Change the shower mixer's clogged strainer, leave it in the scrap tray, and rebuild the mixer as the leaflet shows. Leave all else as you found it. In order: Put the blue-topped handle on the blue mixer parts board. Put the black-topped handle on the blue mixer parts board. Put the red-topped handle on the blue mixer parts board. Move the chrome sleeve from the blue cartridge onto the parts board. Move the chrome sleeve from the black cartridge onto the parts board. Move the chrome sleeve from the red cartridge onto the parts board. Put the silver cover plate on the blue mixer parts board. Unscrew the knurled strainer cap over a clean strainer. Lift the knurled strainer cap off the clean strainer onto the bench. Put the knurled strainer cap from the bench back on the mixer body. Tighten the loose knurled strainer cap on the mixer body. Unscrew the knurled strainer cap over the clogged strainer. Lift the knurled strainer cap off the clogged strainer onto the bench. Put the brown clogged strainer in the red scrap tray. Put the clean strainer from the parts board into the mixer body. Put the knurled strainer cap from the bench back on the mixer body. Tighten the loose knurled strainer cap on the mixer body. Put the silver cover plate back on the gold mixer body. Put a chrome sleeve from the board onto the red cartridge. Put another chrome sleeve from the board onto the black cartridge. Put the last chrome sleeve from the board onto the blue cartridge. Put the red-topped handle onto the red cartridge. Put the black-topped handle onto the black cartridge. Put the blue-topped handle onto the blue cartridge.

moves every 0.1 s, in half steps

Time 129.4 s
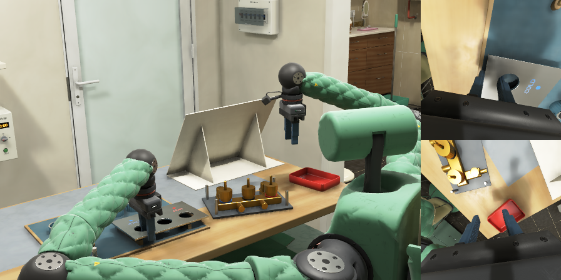C517 R567649702501600499475502597050e675645733 L454689611505600504443499582027e425648487

L502500499
L500502497
L500502497
L502502496
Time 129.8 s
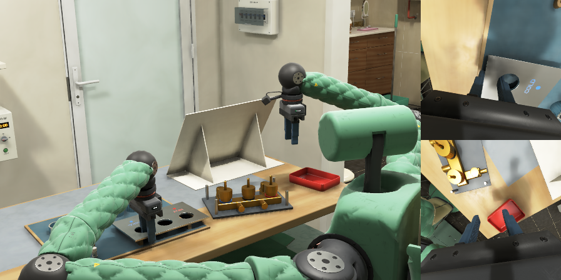C517 R567649702501600499475502597050e675645733 L454690611505600505443498582027e425649486

L502502496
L500504497
L500496497500500500500
hold
hold
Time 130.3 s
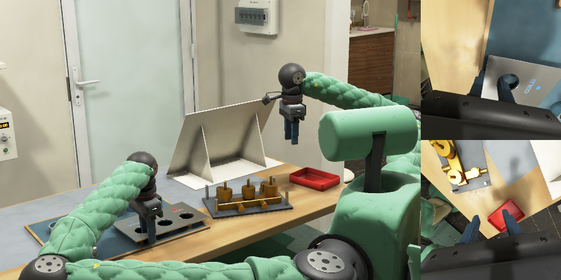C517 R567649702501600499475502597050e675645733 L454690611505600506443498582027e425649486

hold
L500496497
hold
L500498497497502500520
hold
L500498497
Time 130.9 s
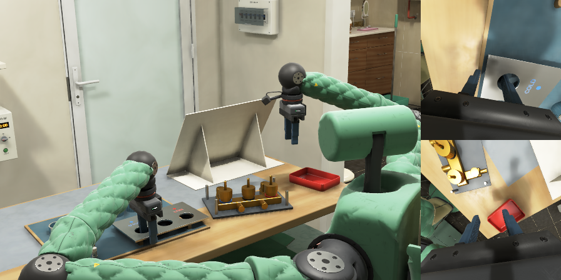C517 R567649702501600499475502597050e675645733 L454690611505600504443499582047e425649487

hold
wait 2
R491502492500500500492 L500482497
R482506486 L500464497
R473512481 L500448497
